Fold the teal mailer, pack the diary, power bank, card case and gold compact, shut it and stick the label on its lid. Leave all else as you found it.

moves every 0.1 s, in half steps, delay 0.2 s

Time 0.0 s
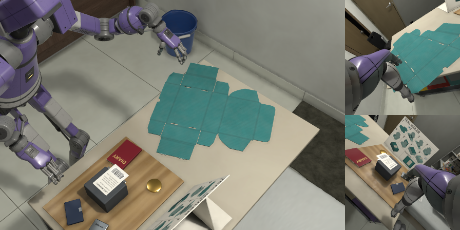C552 R379816439500600500588500453096t515488623i521606624m504606625r487607622e283780439 L488823588500600500412500548096t515512623i521394624m504394625r487393622e410814626

hold
B500501500
B501503499
B501506499
B502510498
B502514497
B503517497
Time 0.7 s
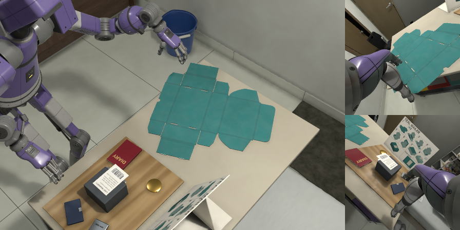C552 R379816440500600500588500452096t515488623i521606624m504606625r487607622e284780440 L488823588500600500412500548096t515512623i521394624m504394625r487393622e411814627

B503519496
B504522496
B504524495
B505527495
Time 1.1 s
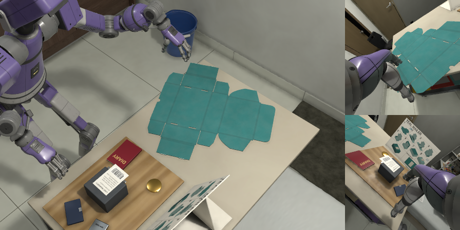C552 R383816446500600500587500451096t515488623i521606624m504606625r487607622e288780448 L494823593500600500413500549096t515512623i521394624m504394625r487393622e418814633

B505529494
B506532494
B506534493
B506534493
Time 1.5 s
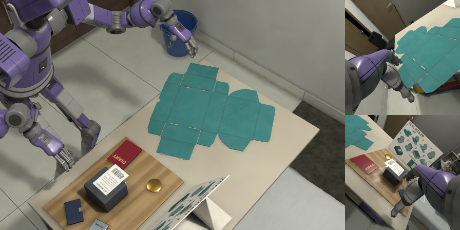C552 R388816453500600500587500450096t515488623i521606624m504606625r487607622e293780455 L501823599500600500413500550096t515512623i521394624m504394625r487393622e424814639

B507536492
B507537493
B507538493
B507540492
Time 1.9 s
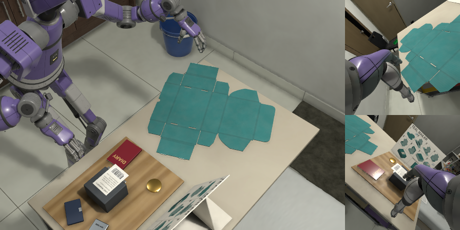C552 R396816466500600500585500448096t515488623i521606624m504606625r487607622e302780472 L513823608500600500415500552096t515512623i521394624m504394625r487393622e439814652

B507540492
B507540492
B507540492
B507539492
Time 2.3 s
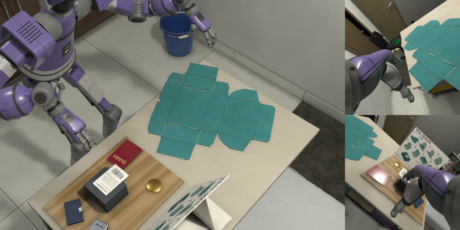C552 R404816476500600500584500446096t515488623i521606624m504606625r487607622e309780482 L524823617500600500416500554096t515512623i521394624m504394625r487393622e449814660

B507538492
B507537493
B507536493
B506534493
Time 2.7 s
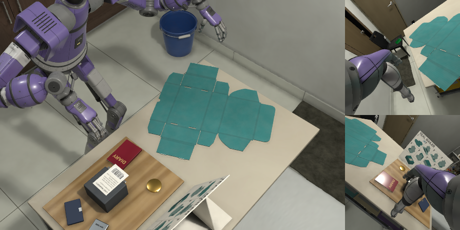C552 R414816489500600500583500444096t515488623i521606624m504606625r487607622e321780500 L537823627500600500417500556096t515512623i521394624m504394625r487393622e466814673

B506532493
B505530494
B505528495
B504526495
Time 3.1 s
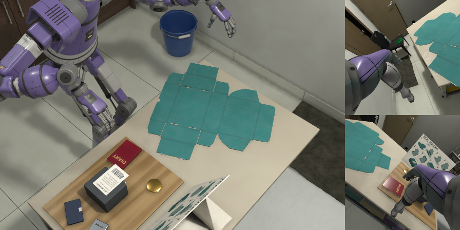C552 R422816499500600500582500442096t515488623i521606624m504606625r487607622e329780511 L548823634500600500418500558096t515512623i521394624m504394625r487393622e477814682

B504523495
B504520496
B503517497
B502515497
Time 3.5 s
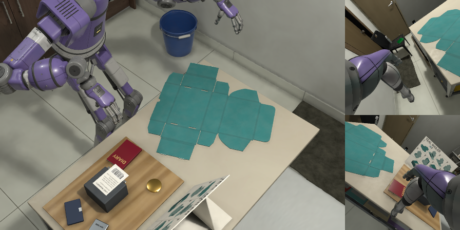C552 R428816507500600500581500441096t515488623i521606624m504606625r487607622e334780519 L556823639500600500419500559096t515512623i521394624m504394625r487393622e485814688

B502512497
B502508498
B501505499
hold
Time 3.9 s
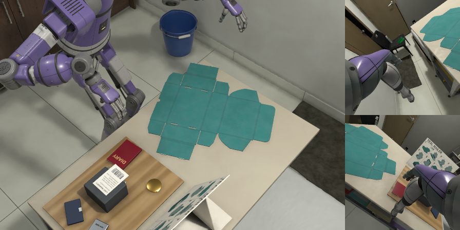C552 R431816510500600500580500441096t515488623i521606624m504606625r487607622e337780523 L560823642500600500420500559096t515512623i521394624m504394625r487393622e489814691

hold
hold
hold
hold
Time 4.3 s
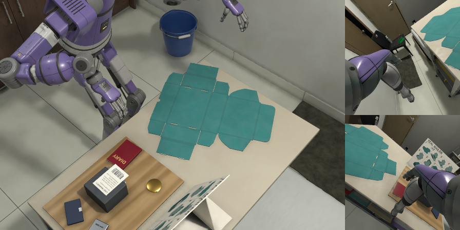C552 R432816511500600500580500440096t515488623i521606624m504606625r487607622e338780524 L561823643500600500420500560096t515512623i521394624m504394625r487393622e490814691

hold
R500498500 L500498500
hold
Re502512498 Le506508502
R500502498 L500502500
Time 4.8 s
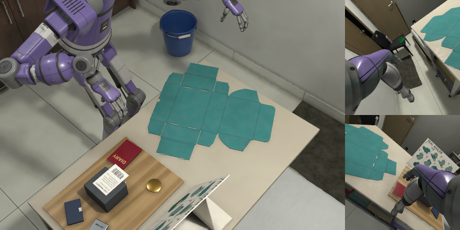C552 R432816511500600500580500440096t515488623i521606624m504606625r487607622e338780524 L561823643500600500420500560096t515512623i521394624m504394625r487393622e490814691

hold
hold
hold
hold
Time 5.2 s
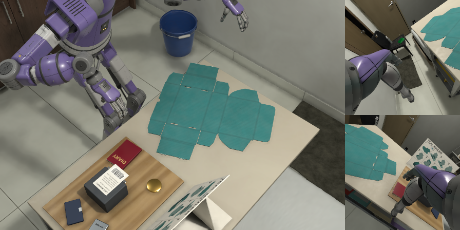C552 R432816511500600500580500440096t515488623i521606624m504606625r487607622e338782524 L561823643500600500420500560096t515512623i521394624m504394625r487393622e491815692

Li499500500m500504500
Li498500500m500524497r500516501
Li496500500m501550480r500543492
Li495500500m502553456r502561465
Lm502532458r503546448
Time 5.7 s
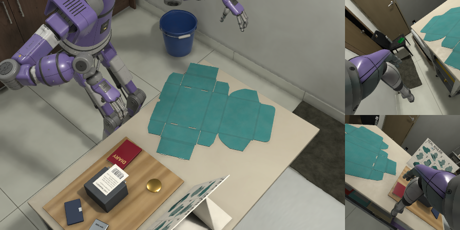C552 R432816511500600500580500440096t515488623i521606624m504606625r487607622e338782524 L561823643500600500420500560088t515512623i519395624m504424620r487415621e491815692

Lm501511476
Lr501503482
Lm500501495r500500494
Lr500499496
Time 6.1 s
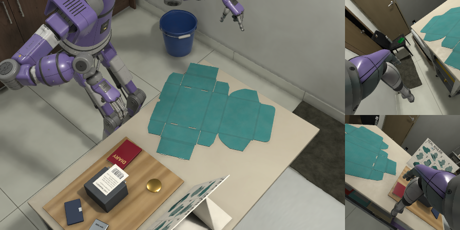C552 R432816511500600500580500440096t515488623i521606624m504606625r487607622e338782524 L561823643500600500420500560071t515512623i515396624m506456579r490461570e491815691

Ri499500500m500496500
Ri497500500m500476497r500484501
Ri496500500m501450480r500456492
Ri496500500m502447456r502439465
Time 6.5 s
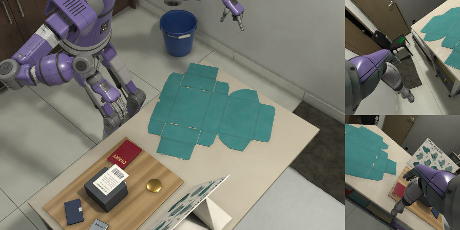C552 R432816511500600500580500440096t515488623i520606624m504603625r487606622e338782524 L561823643500600500420500560071t515512623i515396624m506457575r490460566e491815691

Ri497500500m502468458r503455448
Rm501489476
Rr501497482
Rm500499495r500499494
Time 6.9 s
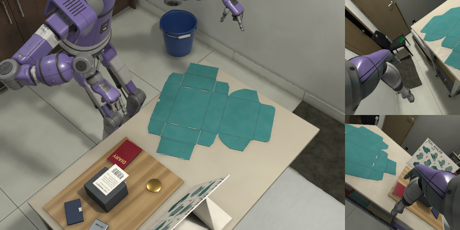C552 R432816511500600500580500440072t515488623i516605624m506544579r490540573e338782524 L561823643500600500420500560071t515512623i515396624m506457575r490460566e491815692

Rr500501496
R502500498r500501497
R501500490e502508498
R502502478500502498500e502520502
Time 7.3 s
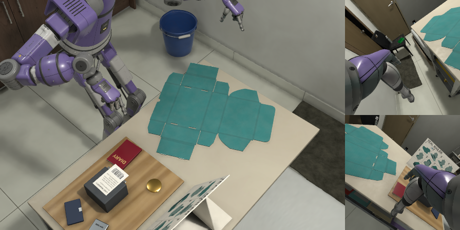C552 R432816511500600500580500440071t515488623i515604624m506543575r490540567e338782524 L561823643500600500420500560071t515512623i515396624m506457575r490460566e491815692

R503504466502504496500e504528506
R504506455502504494500e507534509
R506512445501504492500e515544511
R509516439501504492500e519554510
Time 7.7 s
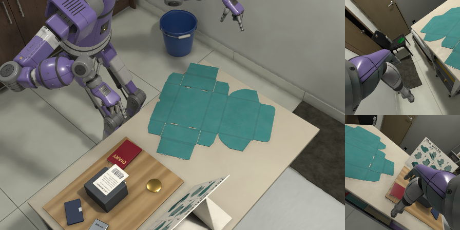C552 R433817504503600501579498439071t515488623i515604624m506543575r490540566e339787525 L561823643500600500420500560071t515512623i515396624m506457575r490460566e491815692

R515520439503502490500e529558510
R523528438505500488500e541564509
R533534439505496488500e555568506
R548540446505492488500e568566502
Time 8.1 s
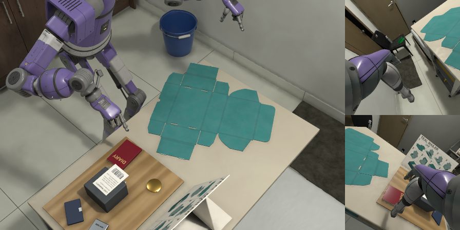C552 R436820492509600503578495437071t515488623i515604624m506543575r490540566e343796526 L561823643500600500420500560071t515512623i515396624m506457575r490460566e491815692

R565540457505488488500e580562499
R584540467503484488500e592554497
R601536478501478488500e604546496
R616528491499474488500e612534495
